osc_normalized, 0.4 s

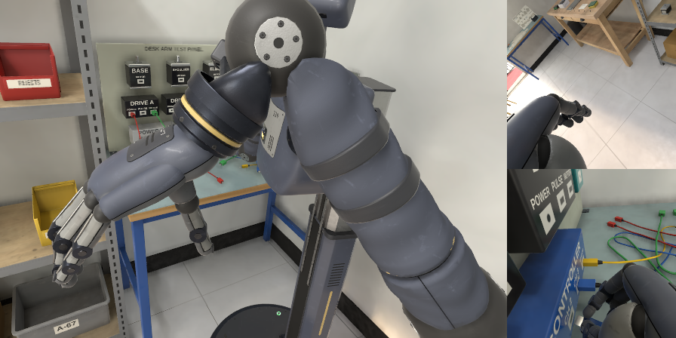R 209 -739 73, 8 -66 -75, -99 -12 -1, 0, tips 13 39 122, 17 55 123, 7 45 62, -10 44 56, -22 42 51. L 389 470 442, 0 0 -100, -100 0 0, 96, tips 15 12 123, 21 -106 124, 4 -106 125, -13 -107 122, -28 -104 102. Base. Camera 360 731 666, -24 -86 -46, -97 22 9

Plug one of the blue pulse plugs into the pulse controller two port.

[0.082, 0.170, -0.089, 0.001, -0.001, -0.106, 1.00, 0.000, 0.000, 0.000, 0.000, 0.000, 0.000, 0.000, 0.000, 0.000, 0.000, 0.000, 0.000, 0.000, 0.000, 0.000, 0.000, 0.000, 0.000, 0.000, 0.000, 0.000, -1.00, 0.000, 0.000, 0.000, 0.000, 0.000, 0.000, 0.000, 0.000, 0.000, 0.000, 0.000, 0.000, 0.000, 0.000, 0.000, 0.000, 0.000, 0.000]
